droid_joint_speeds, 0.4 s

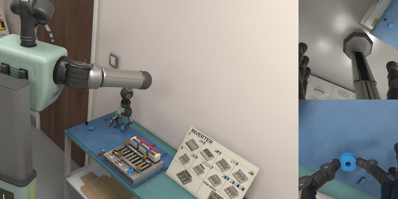R joints 77 43 -108 81 -62 -6 29, 540 -307 64, -1 0 -100, -15 99 0, 23, tips 0 -21 144, 23 81 144, 0 19 146, -23 78 145. L joints 150 37 -119 113 -84 46 -114, 438 210 547, 0 0 -100, 0 -100 0, 126, tips 0 76 145, 23 -74 147, 0 -74 147, -23 -74 147. Torso joints 920. Base. Camera -1084 -878 1239, 84 22 -49, 33 -93 14

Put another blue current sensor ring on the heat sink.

[0.16, 0.17, 0.05, 0.30, -0.18, -0.01, 0.16, 0.94, 0.000, 0.000, 0.000, 0.000, 0.000, 0.000, 0.000, 0.000, 0.000, 0.000, 0.000, 0.000, 0.00, 0.00, 0.00, 0.00, 0.00, 0.00, 0.00, 0.00, 0.000, 0.000, 0.000, 0.000, 0.000, 0.000, 0.000, 0.000, 0.000, 0.000, 0.000, 0.000, 0.001, 0.000, 0.000, 0.000]
